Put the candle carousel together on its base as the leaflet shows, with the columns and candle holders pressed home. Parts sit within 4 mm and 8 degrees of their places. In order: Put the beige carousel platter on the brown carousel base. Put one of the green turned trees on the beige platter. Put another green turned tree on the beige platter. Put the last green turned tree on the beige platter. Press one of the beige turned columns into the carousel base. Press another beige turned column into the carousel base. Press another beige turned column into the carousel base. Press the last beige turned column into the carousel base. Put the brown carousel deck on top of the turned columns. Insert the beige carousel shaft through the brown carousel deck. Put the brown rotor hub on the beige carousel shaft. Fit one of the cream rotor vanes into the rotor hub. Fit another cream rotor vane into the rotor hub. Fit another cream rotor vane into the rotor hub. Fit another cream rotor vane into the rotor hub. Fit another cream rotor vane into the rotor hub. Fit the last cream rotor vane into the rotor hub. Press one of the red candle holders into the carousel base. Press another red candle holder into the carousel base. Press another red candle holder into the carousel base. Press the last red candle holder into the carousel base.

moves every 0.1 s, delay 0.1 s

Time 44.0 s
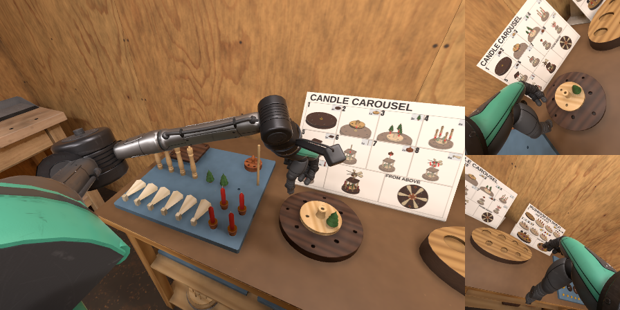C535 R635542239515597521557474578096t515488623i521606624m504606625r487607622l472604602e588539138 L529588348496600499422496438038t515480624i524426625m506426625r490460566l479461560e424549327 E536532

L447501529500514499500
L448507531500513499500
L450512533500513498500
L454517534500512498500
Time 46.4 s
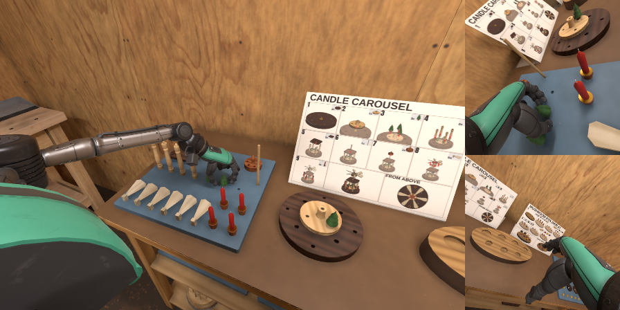C535 R635542239516597520557474578096t515488623i521606624m504606625r487607622l472604602e588539138 L487617380500600500404500472038t515480624i524426625m506426625r490460566l479461560e408547317 E536532

hold
L500500499t500495500i500505500m500505500
L500501499t500490500i500511500m500511500
Lt500489500i500512500m500512500
Lt500499500i500501500m500501500
Lt500496499i500500499m500501499r500500499l500500499
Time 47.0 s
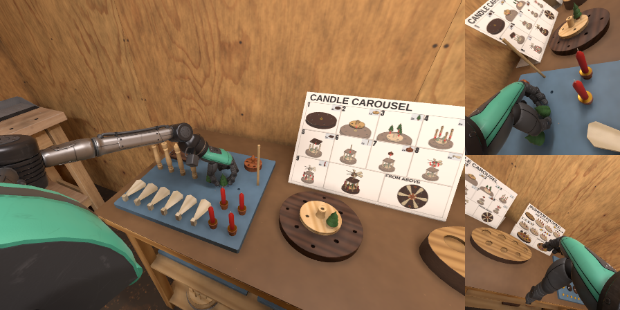C535 R635542239516597520557474578096t515488623i521606624m504606625r487607622l472604602e588539138 L487617380500600500404500472022t515472624i524436626m506435626r490460566l479461560e408547317 E536532

Lt501491498i499502499m500503498r500500497l500500497
Lt501488497i499506499m500506498l501500497
Li499506499m500506498r500500497
Lt500492498r500500497l501499497
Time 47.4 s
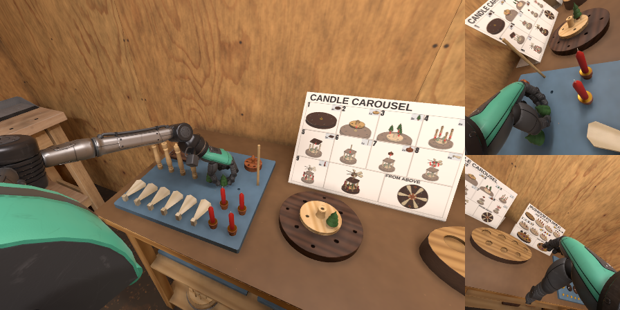C535 R635542239516597520557474578096t515488623i521606624m504606625r487607622l472604602e588539138 L487617380500600500404500473020t515470624i524435625m506435625r490460563l479461557e408547317 E536532

hold
Lr500500497
Lt501493498m500505499r500500497l500500498
L500498500
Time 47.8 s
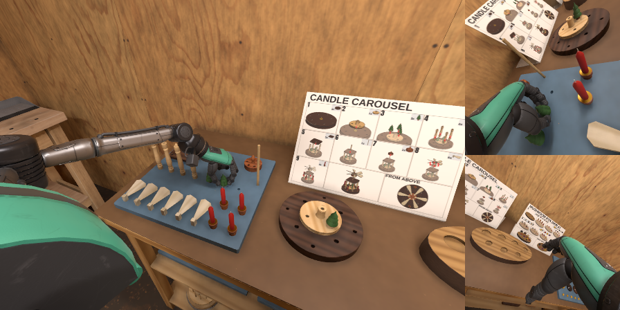C535 R635542239516597520557474578096t515488623i521606624m504606625r487607622l472604602e588539138 L487617380500600500404500473020t515470624i523435625m506435625r491460560l479460555e408547317 E536532

L500490499r499499497l500500498
L502481496
L506471487
L512464478t500492498i500504499r500499499l500499499
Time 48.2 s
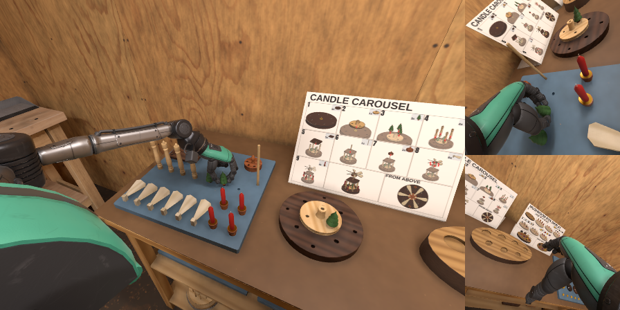C535 R635542239516597520557474578096t515488623i521606624m504606625r487607622l472604602e588539138 L488611379500600500404500472020t515471624i523436625m506436625r490460557l479460552e406544316 E536532

L519459472
L526458469500500500500t500489498i499505499m500505498r500498499
L535464469t501488497m500506498l500499499
L543472471500500500500i499506498e514504513
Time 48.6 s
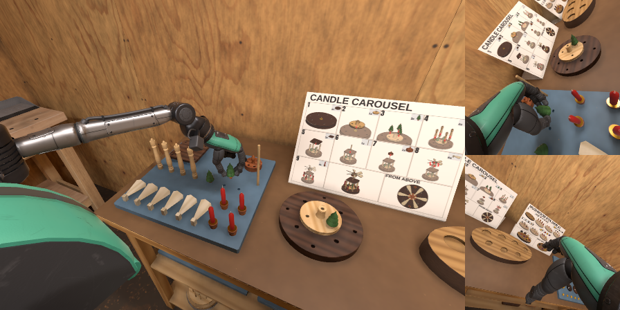C535 R635542239516597520557474578096t515488623i521606624m504606625r487607622l472604602e588539139 L497594367500600501404500472020t515470624i524436625m506436625r490458556l478459552e405541316 E536532

L551485475t501486496i499507498m500508497e525513520
L556497480e535520524
L558510485500500500500t501488497i499506499m500507498r500499500
L558517490t501490498i499505499m500506498
